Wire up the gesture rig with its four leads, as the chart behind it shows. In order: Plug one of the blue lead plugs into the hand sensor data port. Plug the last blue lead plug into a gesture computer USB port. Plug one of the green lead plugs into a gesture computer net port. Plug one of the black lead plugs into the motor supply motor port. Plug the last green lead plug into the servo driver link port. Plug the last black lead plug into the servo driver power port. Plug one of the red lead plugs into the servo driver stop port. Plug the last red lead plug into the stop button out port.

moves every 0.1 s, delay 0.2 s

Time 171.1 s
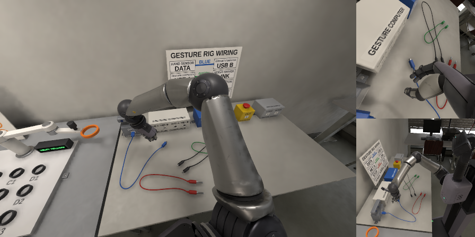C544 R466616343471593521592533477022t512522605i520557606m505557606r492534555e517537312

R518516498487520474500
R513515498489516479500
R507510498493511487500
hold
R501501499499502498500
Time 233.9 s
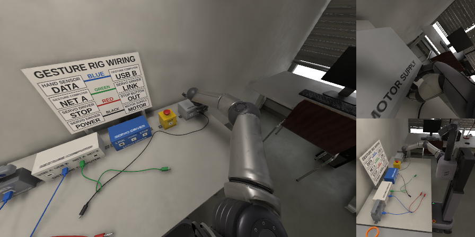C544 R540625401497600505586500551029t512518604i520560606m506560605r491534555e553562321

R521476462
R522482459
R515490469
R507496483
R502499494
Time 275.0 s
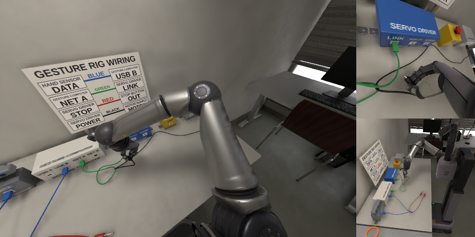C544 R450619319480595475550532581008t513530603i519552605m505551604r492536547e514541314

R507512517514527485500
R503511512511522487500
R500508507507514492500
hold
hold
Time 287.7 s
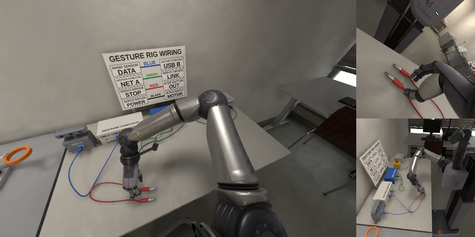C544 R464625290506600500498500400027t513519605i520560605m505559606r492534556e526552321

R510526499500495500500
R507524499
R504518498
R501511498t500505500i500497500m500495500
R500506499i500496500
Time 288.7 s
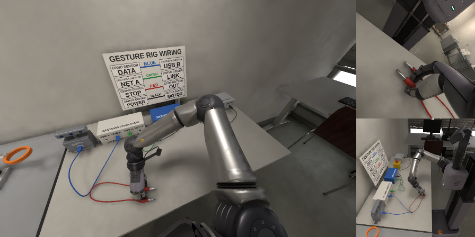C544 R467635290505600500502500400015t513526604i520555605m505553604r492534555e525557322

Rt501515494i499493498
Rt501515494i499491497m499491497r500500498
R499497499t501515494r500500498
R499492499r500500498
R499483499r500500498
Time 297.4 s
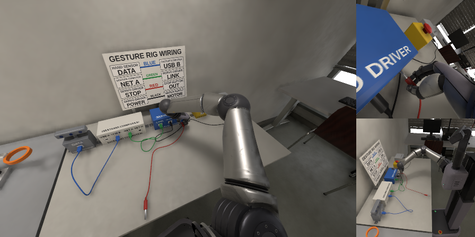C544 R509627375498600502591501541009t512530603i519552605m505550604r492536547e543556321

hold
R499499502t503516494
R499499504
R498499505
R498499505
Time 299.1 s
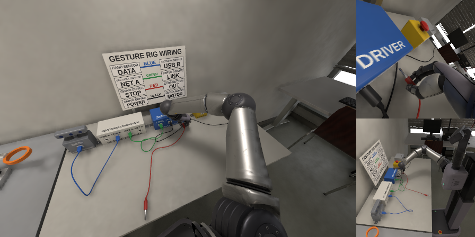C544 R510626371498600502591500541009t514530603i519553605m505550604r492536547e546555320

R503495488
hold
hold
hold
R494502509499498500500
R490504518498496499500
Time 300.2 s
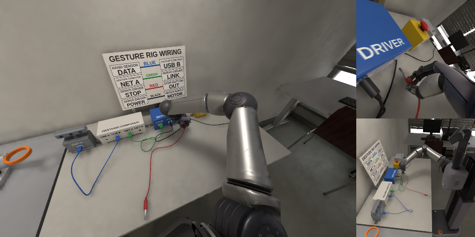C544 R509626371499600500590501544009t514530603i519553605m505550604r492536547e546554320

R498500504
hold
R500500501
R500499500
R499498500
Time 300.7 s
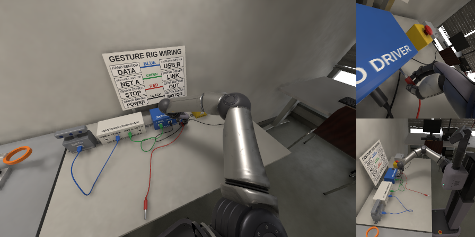C544 R508626374499600500589501545009t514530603i519553605m505550604r492536547e543555321

R498497499
R497496499
R498497500t500516494
R499499501
R500500503
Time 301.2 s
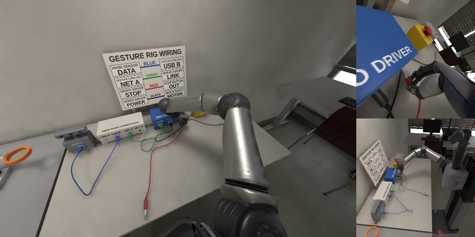C544 R507626375499600500589501545009t514530603i519553605m505550604r492536547e542555321

R499500503
hold
R499500501
hold
hold
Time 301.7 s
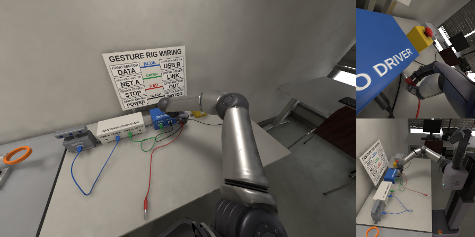C544 R507626376499600500589501545009t513529603i519552605m505550604r492536547e541555321

hold
R499498502t502520491i499491497m500490495
R498498504t502521491
R497498506t502523490i499489496m499488494
R497500507
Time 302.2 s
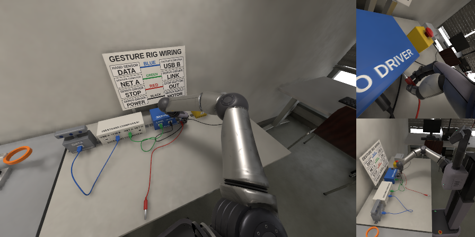C544 R507626376499600500589501545008t513530603i519552605m506550604r492536547e541555322

R495499508
R493499508
R493498509
R495497509t505523490
R495498509
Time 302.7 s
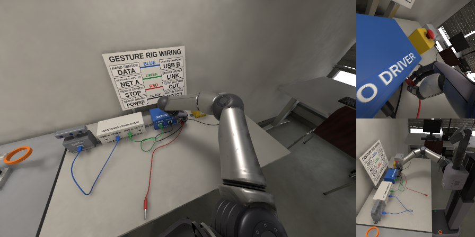C544 R506626379500600499590501545008t511530603i520551605m504550604r492536547e538556323

R495498510
R493499511
R492499511t508523490
R492498510
R493498509
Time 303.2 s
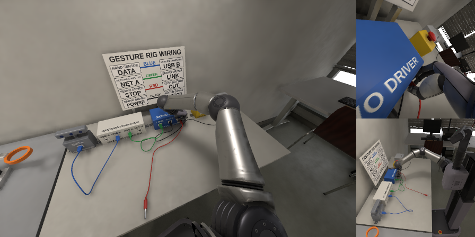C544 R505626382500600499590501544008t509530603i519551604m504550604r492536547e535558323

Rt506523490m500489495
R494499507
R496499504
R498499500
R499499497
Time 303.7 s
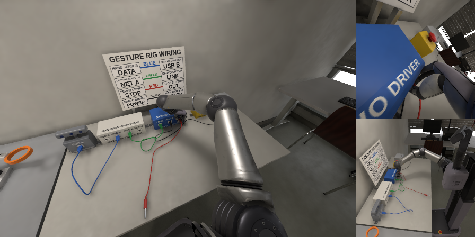C544 R505626383499600500590500544008t509530603i519551604m504550604r492536547e534558324

R500498495
hold
hold
hold
hold
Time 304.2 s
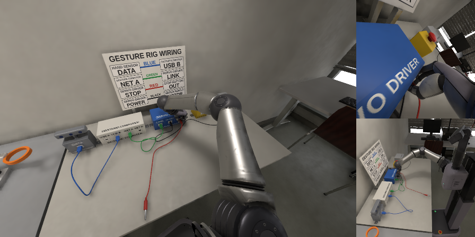C544 R506626381499600500590501545008t511530603i520552605m504550604r492536547e537557322

R499498496
R500498495t503522490i498489496
hold
R500498495
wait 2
R500498498t504531483i497483493m500483491
R499498500t503526487i498486495m500486493
Rt501509497i500495499m500495498
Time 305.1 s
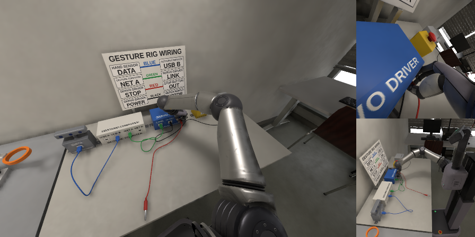C544 R506626380499600500589501545008t512531603i520552605m504550605r492536547e538556322

Rt500499500i501501500m500501500
Rt500498500i500502500m500502500
Rt500497500i500503500m500503500
Rt500496500i500504500m500504500
Rt501491500i500509500m500507500r500499504
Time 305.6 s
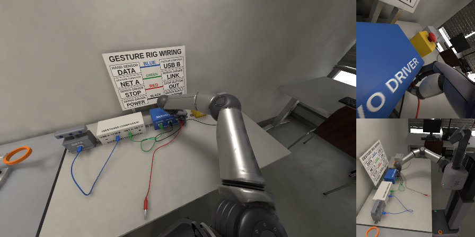C544 R505626381499600500589501545012t511528604i520554605m504552605r492536547e537557322

Rt501492501i500509500m501506500r500497505
Ri500508500r500498506
Ri500505500r500499504
Rr500500503
R500496499r500500502
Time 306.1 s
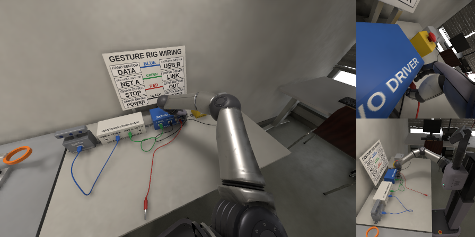C544 R505626381499600500589501545029t512520604i520564605m505560605r492534552e537557322

R500492498
R500487496i500499500
R501483493
R506477481501502501500i500496500
R512473469503505501500i500495500
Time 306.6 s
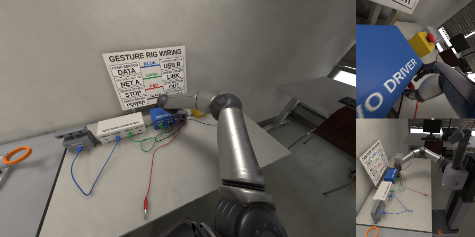C544 R506623381499600500589501545031t512519605i520566605m505560605r492534555e538555322

R518474459504508502500e539485488
R520479457504508501500
R514487468502506501500i500499500
R507494482
hold
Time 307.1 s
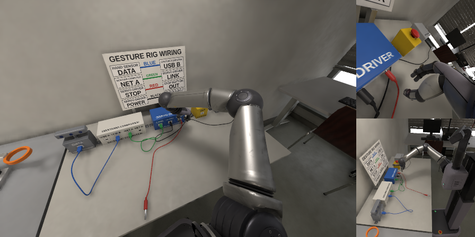C544 R510615369497600504592501539029t512519605i520561605m505560605r492534555e549550318

hold
hold
hold
R495502511t500501500i500499500m500499500
R489506522
R484511533
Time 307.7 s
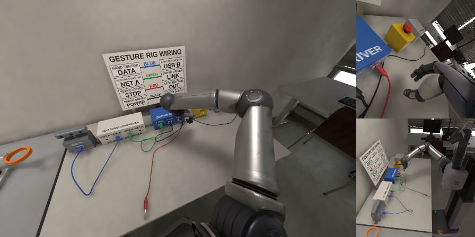C544 R512614365497600505593501536029t512519605i520560605m505560605r492534555e553549317

R482515535
R485518530501500500500
R489519521
R494519513
R497519506
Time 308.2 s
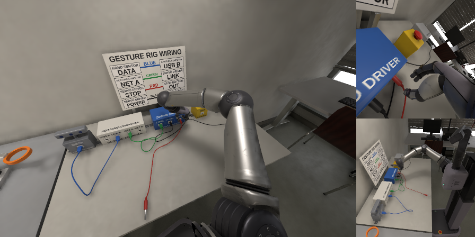C544 R507619378498600504593501536027t512519605i520559605m505559605r492534555e540554321

R499516502
R499513500
R499508499
hold
R500500499
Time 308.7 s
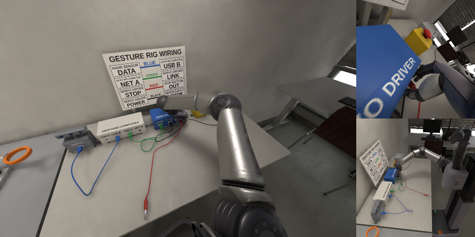C544 R505627380497600505593501536027t512519605i520559605m505559605r492534555e537558322

Rt500505500i500497500m500496500
Ri500496500
Ri500496500m500496500
Rt501504499i500498500
Rt501512496i500495498m500495498r500500498
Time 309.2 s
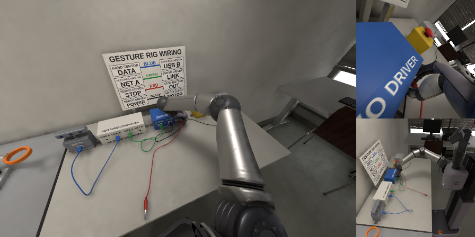C544 R506627380497600505593501536021t512523605i520557605m505556605r492534555e537558323

Rt500504500i500496500m500495500r500500501
Rm500498501r500500501
Rt501505499i499498500m500497499r500500501
Rt502518492i499493497m499492495r500500497
Rt503526487i498488495m499488493
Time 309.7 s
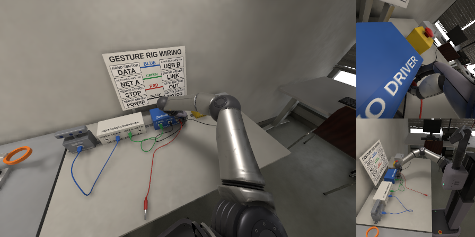C544 R506627380497600505593501536012t513528604i520553605m505552606r492534555e537558323

R499499499t503524488
R498499501t503524488i498487495m500486494r500500498
R497499503r500500498
R495499505r500500498
R494498507t504524488r500500498
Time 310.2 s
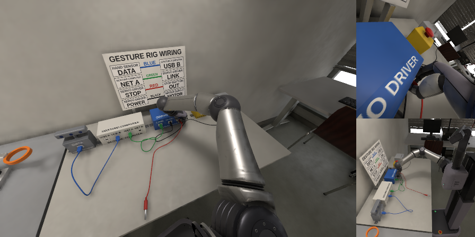C544 R505627381497600505593501536008t513531603i519552604m505552604r492534552e537558323

R493499508
R493499508r500501498
R492499507
R492498506
Ri500486495m499485493r500501499
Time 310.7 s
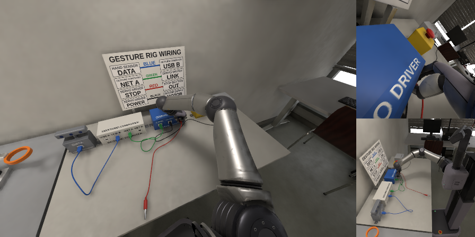C544 R504628383498600504594500535007t511532603i518552605m506552605r492534549e534559324

R494498505
R496498502
R498498499
R500497497
R501497496
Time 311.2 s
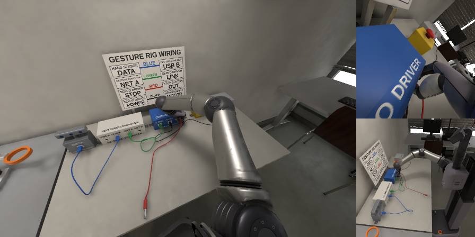C544 R504628383498600504594500535007t510532603i520552605m507552605r492536548e533559324

hold
hold
hold
hold
R498497500t504530482i497483493m496483491r500501499
R498498502t503525487i497486495m497486493
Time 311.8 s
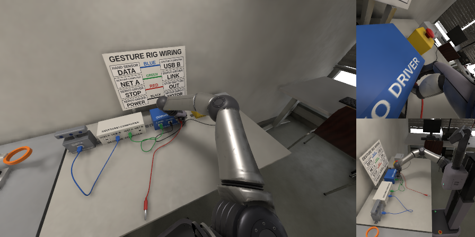C544 R505627381497600505593501536007t513532603i521552605m508552605r492536548e536558322

R498498502t501509497i499495499m500495498r500499500
Rt501499500i500501500m504501500r500499501
Rt501498500i500502500m502502500
Rt501497500i500503500m502503500
Rt501496500i500504500m501504500
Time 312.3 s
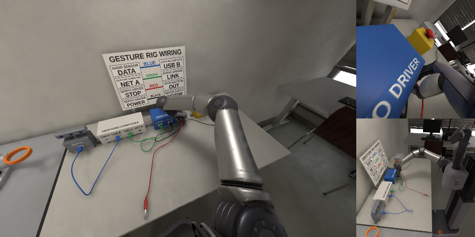C544 R505627382497600505593501536010t511531603i521553605m506553606r492535547e535558323

Rt501491501i500508500m500506499r500499503
Rt500491501i500509500m498504500r500499505
Ri500509500
Rr500499504
R500498499m499500500r500499503
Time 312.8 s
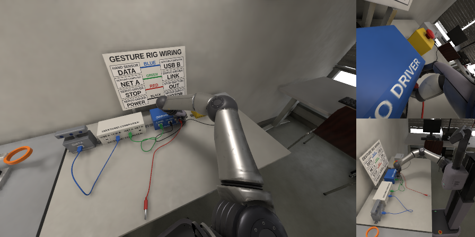C544 R504627382497600505593501536025t513522604i520561605m507560605r492535551e535558323

R500496498
R501493497t500499501
R502488496i501500500
R504483492i500498500
R507476480i500495500
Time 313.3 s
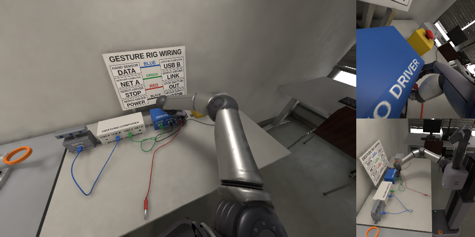C544 R505626382497600505593501536032t512519605i520566605m505560606r492533555e536557322

R512472468i500495500
R515474459
R517481458i500498500
R512489469
hold
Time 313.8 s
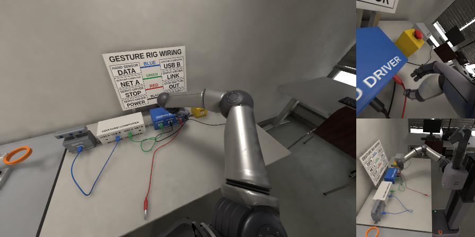C544 R508617373497600506593501536029t512519605i520561605m505560606r492533555e545551320

R502498493
hold
hold
R499499499
B500496498
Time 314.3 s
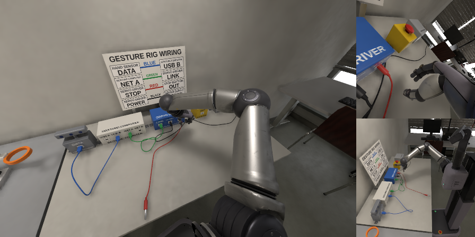C544 R511615366497600505593501536029t512518605i520560605m505560606r492533555e551549317

B499485492
B498470483
B497456475
B497447470
B496443467
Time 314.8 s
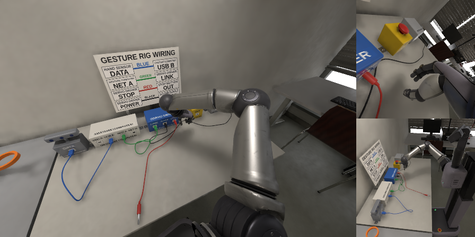C544 R512615366498600505593500536029t512518605i520560605m505560606r492533555e549549317

B496444468
B497451472
B498462478
R497498498 B499477487
hold
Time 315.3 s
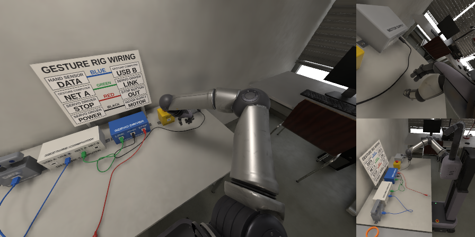C544 R511615366497600505593501536029t512518605i520560605m505560606r492533555e547549316

hold
hold
hold
hold
hold
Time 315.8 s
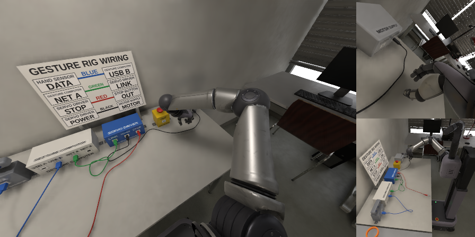C544 R511615366498600505593500536029t512518605i520560605m505560606r492533555e551549318

hold
R496492494498491505500t501501499i500499500m500499499
R493486489495482509500
R486484479492472514500m500499500
R479487470490467516500
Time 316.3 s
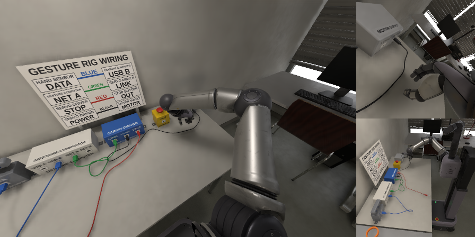C544 R511614365495600504591503540028t512519604i520559605m505559605r492533555e552549317

R472491462487464516500
R468494457486463514500
R464495452485462512500
R460497449485461510500
R456499446485460507500
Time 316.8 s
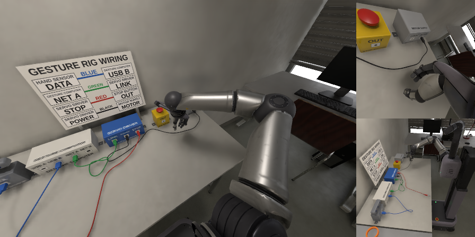C544 R500610351477595480559530575027t513519604i520559605m505559605r492533555e564550312

R454502445486460505500
R453504441487459502500
R452504438489459501500
R449505435492458500500
R447506434495458500500
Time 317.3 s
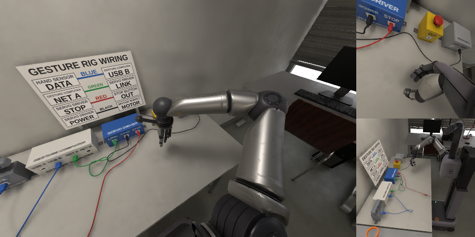C544 R482610328491587451507549587027t513519604i520559605m505559605r492533555e560549314

R447507433498457500500
R448507432501457501500
R450507432504458503500
R451507432506458505500
R453508433507459508500
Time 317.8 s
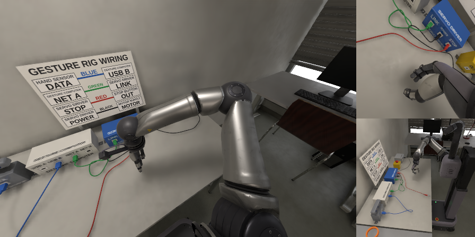C544 R459613299525585454452552571027t513519604i520559605m505559605r492533555e532544318

R455509434508459511500
R459510437507460514500
R463511440507461516500
R466513445505462518500
R467514450504462520500e467516492
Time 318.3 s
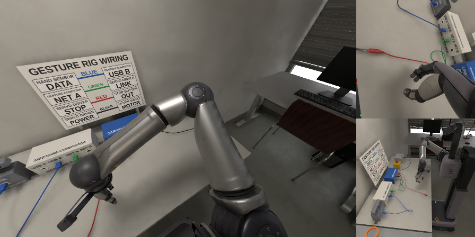C544 R443616275532592479416538539027t513519604i520559605m505559605r492533555e512543314

R470515456502464520500
R473514463500466520500
R481514473498471517500
R488513482497476515500
R494509490498485510500
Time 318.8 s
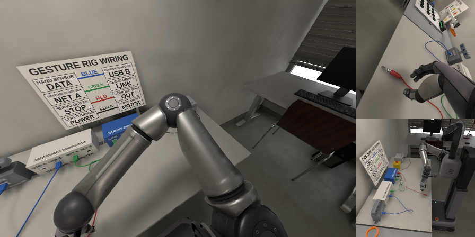C544 R429622256510599496401509486027t513519604i520559605m505559605r492533555e498550311

R498505495
hold
hold
R500500500
hold
